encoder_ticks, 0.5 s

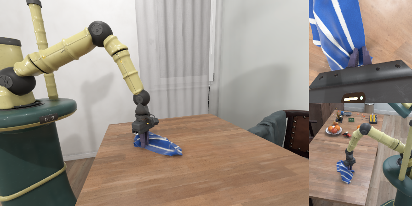R joints -44 59 -6 100 16 22 26, 445 318 14, -1 0 -100, 0 -100 0, 13. Torso joints 680. Camera 847 -144 339, -57 80 -21, 82 57 -5
1549,2714,1974,3186,2226,2304,2343,13,680

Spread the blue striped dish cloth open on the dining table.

1548,2717,1974,3186,2226,2301,2343,3,680
